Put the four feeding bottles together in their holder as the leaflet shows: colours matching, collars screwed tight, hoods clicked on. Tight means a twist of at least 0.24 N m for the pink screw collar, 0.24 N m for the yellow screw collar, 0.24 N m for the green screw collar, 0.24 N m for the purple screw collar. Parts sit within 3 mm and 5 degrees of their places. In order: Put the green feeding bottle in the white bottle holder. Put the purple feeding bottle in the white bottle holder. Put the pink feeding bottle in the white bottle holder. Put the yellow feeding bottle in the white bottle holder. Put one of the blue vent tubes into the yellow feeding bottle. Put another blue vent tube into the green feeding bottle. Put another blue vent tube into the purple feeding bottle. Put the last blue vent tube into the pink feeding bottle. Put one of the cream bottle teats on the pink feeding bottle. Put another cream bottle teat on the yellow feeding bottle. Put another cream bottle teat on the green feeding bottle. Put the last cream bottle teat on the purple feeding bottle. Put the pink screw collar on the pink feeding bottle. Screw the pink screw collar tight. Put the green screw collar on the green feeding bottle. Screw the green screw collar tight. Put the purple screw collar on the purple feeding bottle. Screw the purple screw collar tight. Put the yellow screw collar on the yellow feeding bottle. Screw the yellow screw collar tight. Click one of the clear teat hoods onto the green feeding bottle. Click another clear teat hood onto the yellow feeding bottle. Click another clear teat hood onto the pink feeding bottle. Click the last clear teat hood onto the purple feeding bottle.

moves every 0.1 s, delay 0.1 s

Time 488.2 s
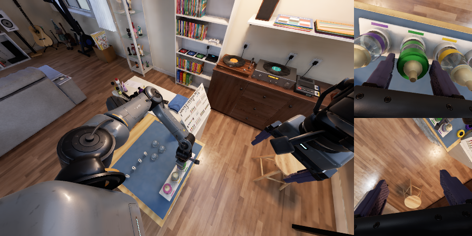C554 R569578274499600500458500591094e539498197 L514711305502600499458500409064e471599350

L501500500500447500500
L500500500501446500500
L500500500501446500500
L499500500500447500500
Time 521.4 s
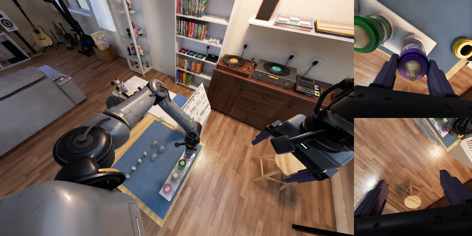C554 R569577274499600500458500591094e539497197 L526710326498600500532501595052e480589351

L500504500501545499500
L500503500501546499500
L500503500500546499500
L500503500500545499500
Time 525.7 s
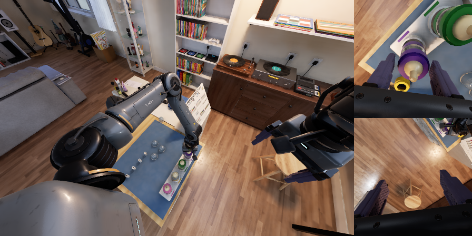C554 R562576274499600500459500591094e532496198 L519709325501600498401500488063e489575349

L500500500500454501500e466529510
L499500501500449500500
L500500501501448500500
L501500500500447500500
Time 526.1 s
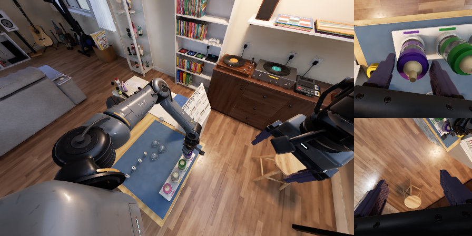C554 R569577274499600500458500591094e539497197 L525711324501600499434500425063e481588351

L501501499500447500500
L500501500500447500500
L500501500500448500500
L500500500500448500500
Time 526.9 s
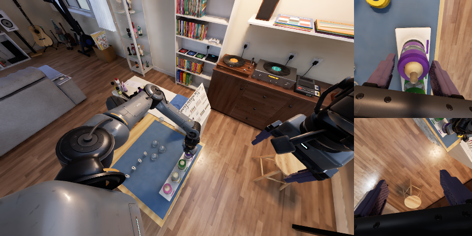C554 R562576274499600500459500591094e532496198 L522709326501600501584500446063e467596353

L500500500500447501500
L501500500500448500500
L500500501500448500500
L499500500500447500500e495505499
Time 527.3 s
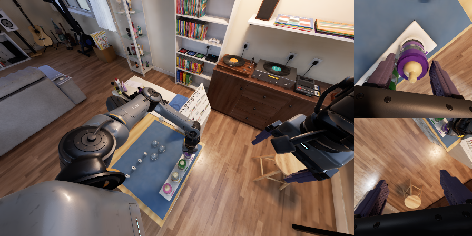C554 R562576274499600500459500591094e532496198 L521709327500600502597500523063e464600352

L500500500500447500500
L501500500500447500500
L499501500500447500500
L499501500500448500500
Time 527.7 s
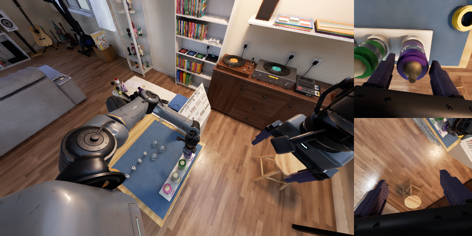C554 R569577274499600500458500591094e539497197 L526711326499600501557500582063e467603349

L500500500500448500500e497506498
L501499499500447500500
L501500499500447500500
L500500500500452500500
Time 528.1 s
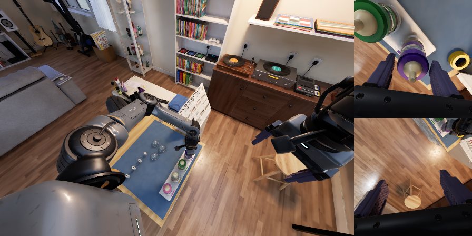C554 R562576274499600500459500591094e532496198 L520709327498600500481500598063e460605350

L500500500499462500500
L500500500499475500500
L500500500500489500500
hold
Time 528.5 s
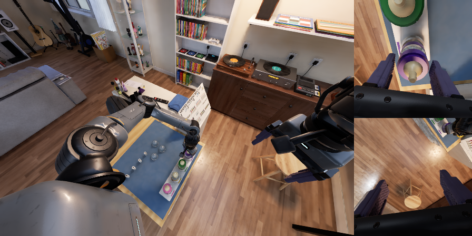C554 R562576274499600500459500591094e532496198 L519709326499600498435501576063e458608349

hold
L500500500500501500479
hold
hold
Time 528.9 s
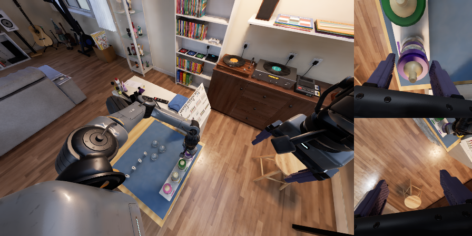C554 R562576274499600500459500591094e532496198 L519709326499600498436501577062e458608349

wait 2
L500501500
L500503500
L500505500
hold
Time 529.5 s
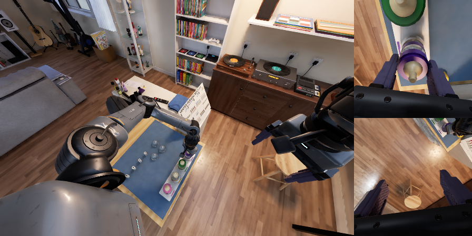C554 R562576274499600500459500591094e532496198 L519709326499600498436501577052e458608349

L500504500
L500504500500502500500
L500504500500513500500
L500503500501526500500
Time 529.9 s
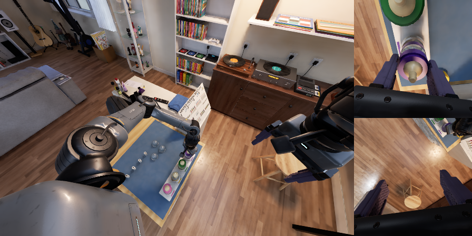C554 R562576274499600500459500591094e532496198 L519709326498600498439501579052e458608349

L500503500501536500500
L500504500500542500500
L500504500500544500500
L500503500500545499500
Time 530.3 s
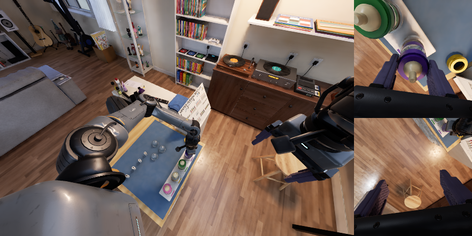C554 R562576274499600500459500591094e532496198 L520709327498600499491501600052e460606350

L500503500500546499500
L500503499501546500500
L500504499501545500500
L500504500500545499500
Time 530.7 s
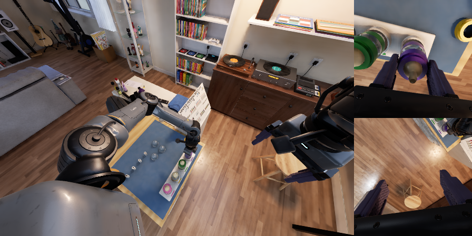C554 R562576274499600500459500591094e532496198 L521709327498600501557501582052e461604350

L500503500500545499500
L500503499500545500500
L500503499500546500500
L500504499500546499500
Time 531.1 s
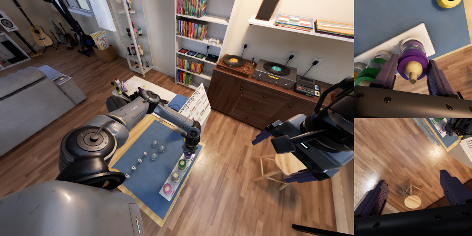C554 R562576274499600500459500591094e532496198 L521709327499600502596501528052e463602351

L500504499500545499500
L500503499500545499500
L500503499500545499500
L500504499500546499500
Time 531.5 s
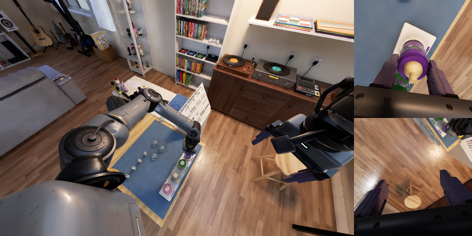C554 R562576274499600500459500591094e532496198 L522709326500600502588500453052e465599352

L500504499500546500500
L500504499500545500500
L500503499499545499500
L500503499499546499500
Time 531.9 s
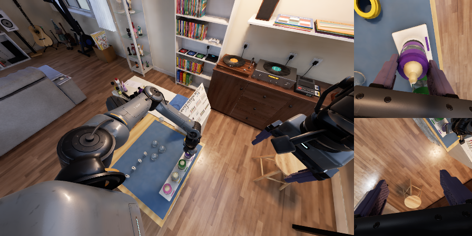C554 R562576274499600500459500591094e532496198 L522710326501600501545501411052e467597352

L500504499500546500500
L500504499500545500500
L500504499499545500500
L500503499499545500500
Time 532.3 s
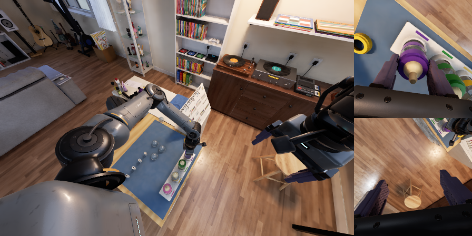C554 R562576274499600500459500591094e532496198 L521710325502600500470500405052e470593353

L500504499500546500500
L499504499500546500500
L499503499499545500500
L499503499499541500500
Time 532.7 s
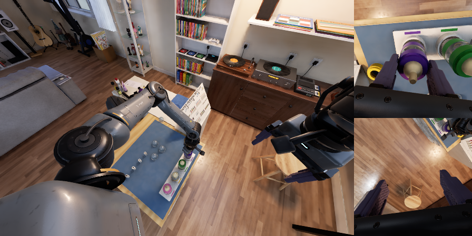C554 R562576274499600500459500591094e532496198 L520710325501600498416500445052e472590353

L500504499500534500500
L500504499500523500500
L499504499500511500500
hold
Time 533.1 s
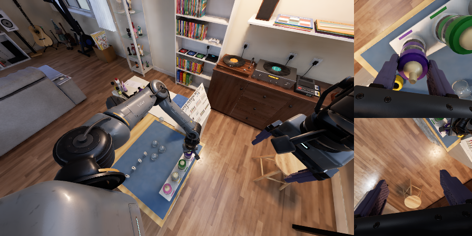C554 R562576274499600500459500591094e532496198 L520710325501600498403500477052e474589353

hold
L500500499
hold
hold
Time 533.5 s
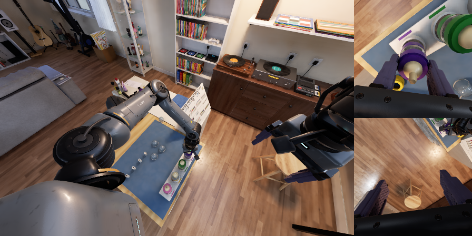C554 R562576274499600500459500591094e532496198 L520710325501600498402500479052e474589353

hold
L500500500500500500514
L500500500500500500512
hold
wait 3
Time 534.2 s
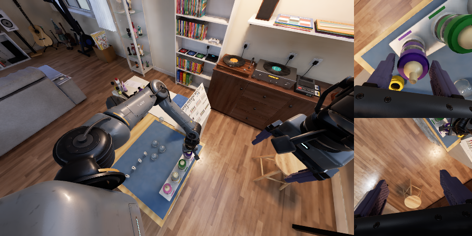C554 R562576274499600500459500591094e532496198 L520710325501600498402500479064e474589353

L500500500500499500500
L500500500500489500500
L500499500500474500500
L500497500500460500500
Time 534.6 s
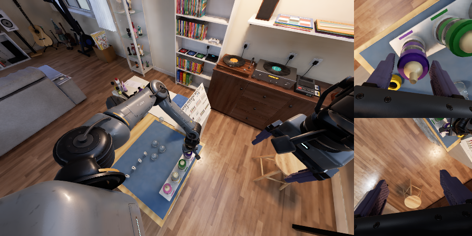C554 R562576274499600500459500591094e532496198 L520710325501600498406500466064e474589353

L500496500500451500500
L500496500500447500500
L500496500500446500500
L500496501500447500500
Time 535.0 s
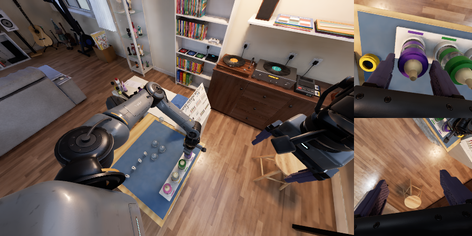C554 R562576274499600500459500591094e532496198 L521708325502600499454500411064e470592353

L499496500500447500500e494504500
L499497500500446500500e495504500
L500498500500446500500
L499499500500446500500
